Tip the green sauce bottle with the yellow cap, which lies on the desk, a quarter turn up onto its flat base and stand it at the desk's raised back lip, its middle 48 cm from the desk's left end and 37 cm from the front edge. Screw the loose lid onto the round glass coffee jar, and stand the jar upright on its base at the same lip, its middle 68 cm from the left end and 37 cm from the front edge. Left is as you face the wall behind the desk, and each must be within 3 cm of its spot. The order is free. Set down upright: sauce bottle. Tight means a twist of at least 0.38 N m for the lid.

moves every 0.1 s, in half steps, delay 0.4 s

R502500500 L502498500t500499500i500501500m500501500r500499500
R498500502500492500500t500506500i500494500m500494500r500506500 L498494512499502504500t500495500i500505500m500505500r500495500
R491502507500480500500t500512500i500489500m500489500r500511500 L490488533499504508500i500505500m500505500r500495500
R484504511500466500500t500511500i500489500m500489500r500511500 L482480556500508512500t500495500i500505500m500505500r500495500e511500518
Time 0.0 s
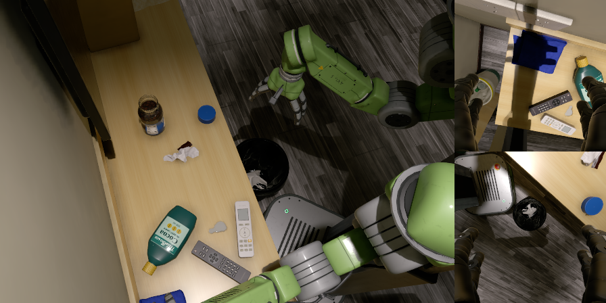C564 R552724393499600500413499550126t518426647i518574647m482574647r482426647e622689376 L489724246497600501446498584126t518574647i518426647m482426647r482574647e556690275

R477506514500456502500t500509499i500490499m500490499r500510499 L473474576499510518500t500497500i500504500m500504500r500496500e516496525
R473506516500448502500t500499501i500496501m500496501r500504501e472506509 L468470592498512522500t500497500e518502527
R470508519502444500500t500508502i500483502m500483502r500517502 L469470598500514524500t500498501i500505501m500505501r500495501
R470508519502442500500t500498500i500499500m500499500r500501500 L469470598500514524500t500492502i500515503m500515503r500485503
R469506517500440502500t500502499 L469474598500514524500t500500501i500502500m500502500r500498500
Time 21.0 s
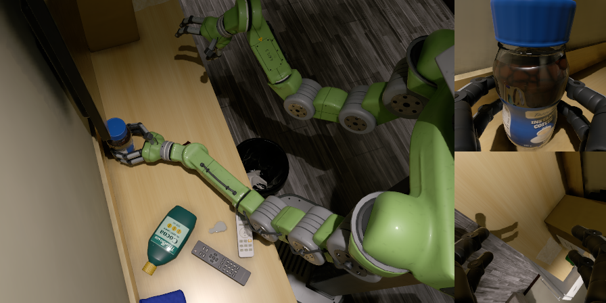C564 R491725448447579531422440518104t518440646i518560647m482561647r482440647e574728402 L433771382405519525526500597071t519543646i518457646m482458647r482542646e549744315

Lt500501500i500499500m500499500r500501500
L505496497t500501500i500499500m500499500r500502500
L507496495t500504500i500497500m500496500r500504500
L511494496t500510500i500491500m500490500r500510500
L526488492t500516500i500485500m500485500r500514500
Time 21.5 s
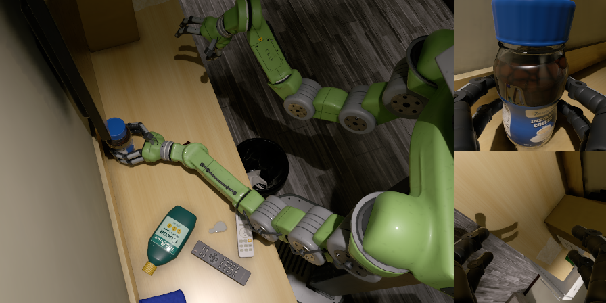C564 R491725448447579531422440518104t518440646i518560647m482561647r482440647e574728402 L433771382405519525526500597076t518545646i518454647m482456647r482544646e549744315

L543482487t500514501i500483500m500483500r500517500
L565474479t500514500i500484499m500483499r500517500
L578464471502498498500
L572452460506490489500
L556442449510482477500t500502500m500498500
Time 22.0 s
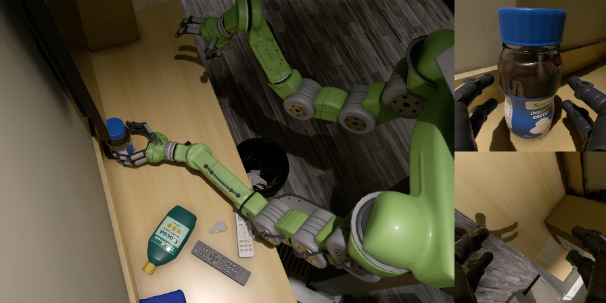C564 R491725448447579531422440518104t518440646i518560647m482561647r482440647e574728402 L438770381405520525526500597100t518559646i518442647m482444647r482556647e552745313

L539438440511476469500
L525438437514472464500
L517438438515470462500
L518438434515468460500
L519446428518466456500
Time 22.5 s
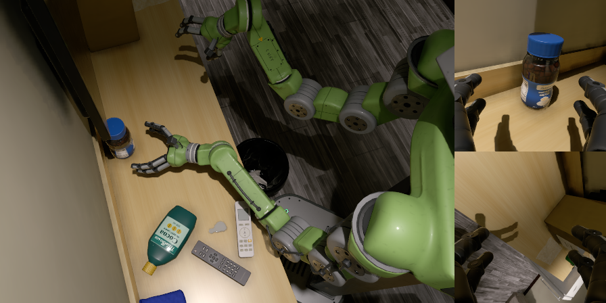C564 R491725448447579531422440518104t518440646i518560647m482561647r482440647e574728402 L455758370406530519517492598124t518570646i518430646m482430646r482570647e565749302

L521456425518466454500
L522472421518464452500
L521490416519462450500
L519506416519462450500
L519518416519462450500
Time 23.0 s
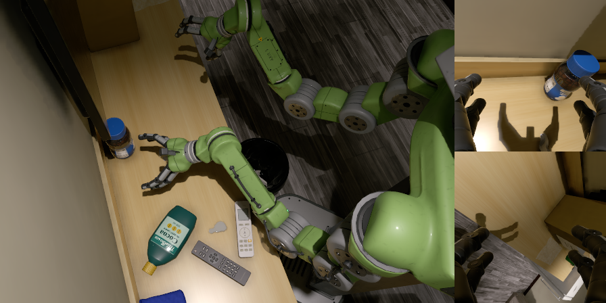C564 R491725448447579531422440518104t518440646i518560647m482561647r482440647e574728402 L461744352421561502484476596125t518570647i518430646m482430647r482570647e562744304

L521530416519462448500
L521542416519462448500
L518550418518464452500
L518554422518466456500
L516550432515472462500
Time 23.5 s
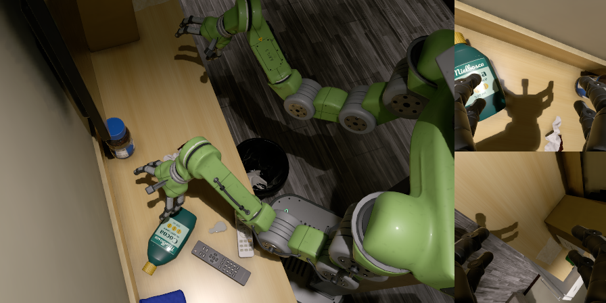C564 R491725448447579531422440518104t518440646i518560647m482561647r482440647e574728402 L468744332452587495447475581125t518570647i518430646m482430647r482570647e552735303

L513542446511478469500
L511530461508484477500
L508520475505488485500
L506510487
hold
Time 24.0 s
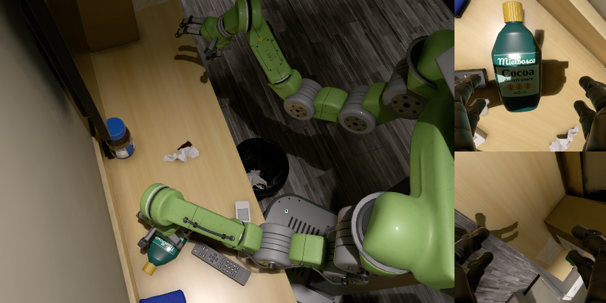C564 R491725448447579531422440518104t518440646i518560647m482561647r482440647e574728402 L474760310495600504416494554125t518570647i518430646m482430647r482570647e547729294

L502498500500500500500
hold
hold
hold
hold
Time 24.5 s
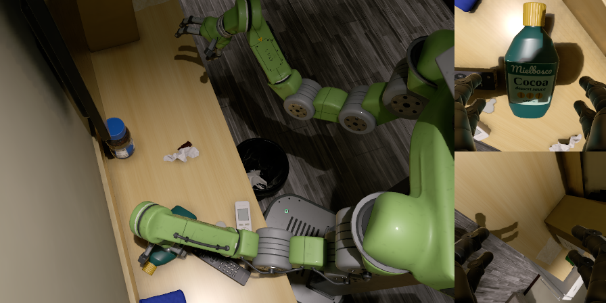C564 R491725448447579531422440518104t518440646i518560647m482561647r482440647e574728402 L476764306504600508412500548125t518570647i518430646m482430647r482570647e546727291

hold
hold
L504500501
hold
hold
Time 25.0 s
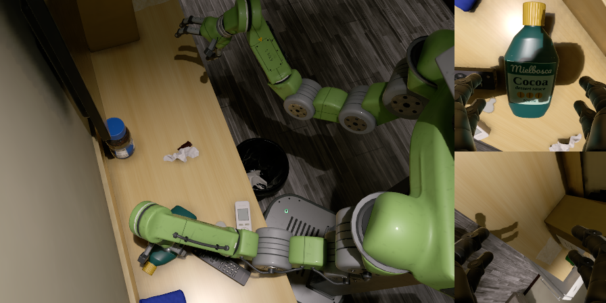C564 R491725448447579531422440518104t518440646i518560647m482561647r482440647e574728402 L476763306505600508412500548125t518570647i518430646m482430647r482570647e545727291

hold
L500514498t500498500i500502500m500501500r500499500
L500532498t500493501i500510502m500509502r500492502e502516498
L498546498500502502500t500497500i500503500m500502500r500498500e506516499
Re498498502 L500552498t500497501i500506502m500505502r500495502e506522499
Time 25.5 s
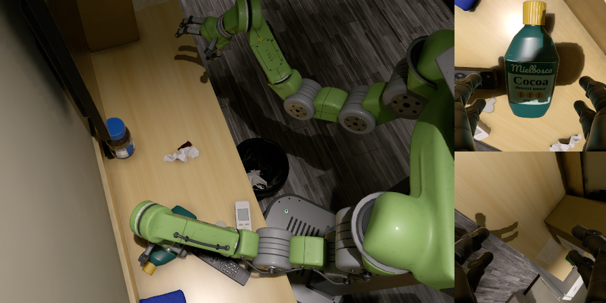C564 R491725448447579531422440518104t518440646i518560647m482561647r482440647e574728402 L476764306505600508412500548125t518570647i518430646m482430647r482570647e546727291

L500544498t500492501i500513502m500513502r500487502
L500534498t500501500i500502500m500501500r500499500
L502528498t500496501i500507501m500507501r500493501
L504524499t500505499i500491498m500492498r500507498
L502512500r500506498
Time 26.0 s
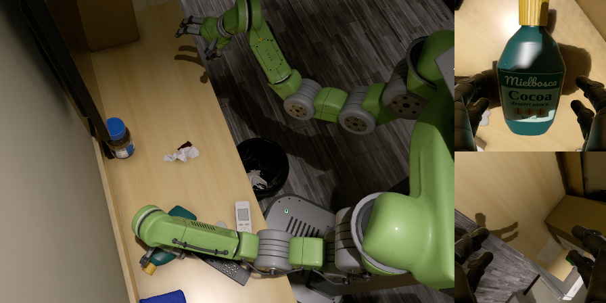C564 R491725448447579531422440518104t518440646i518560647m482561647r482440647e574728402 L476773306505600508413500549115t518566647i518435647m482435647r482566648e547731291

Lm500493498
hold
hold
Lt500492500i500505500m500504500r500496500
Lt500493500i500505500
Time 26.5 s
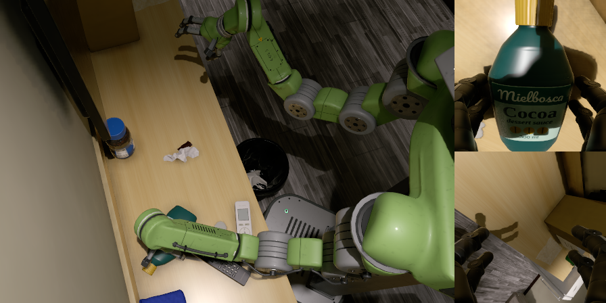C564 R491725448447579531422440518104t518440646i518560647m482561647r482440647e574728402 L475781306504600508413500549113t518565647i518436647m482436648r482564647e548735291

Lt500495500i500505500m500504500r500496500
L502500498i500505500m500504500r500496500
Li500505500m500504500r500496500
Lt500499500i500505500m500504500r500496500
Lt500498500i500505500m500504500r500496500
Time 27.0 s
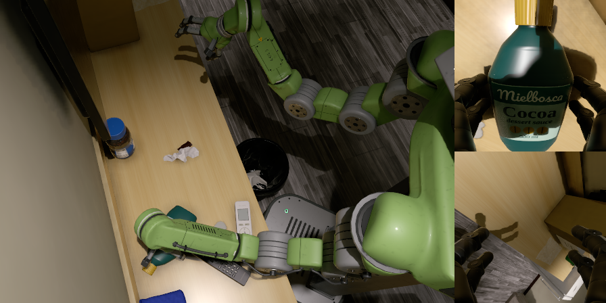C564 R491725448447579531422440518104t518440646i518560647m482561647r482440647e574728402 L475781306504600508413500549106t518560647i518438647m482437647r482563647e548735291

Lt500497500i500505500m500504500r500496500
Lt500497500i500505500m500504500r500496500
Lt500497500i500499500m500505500r500495500
Lt500501500i500499500m500505500r500501500
Lt500495501i500510501m500508501r500492501
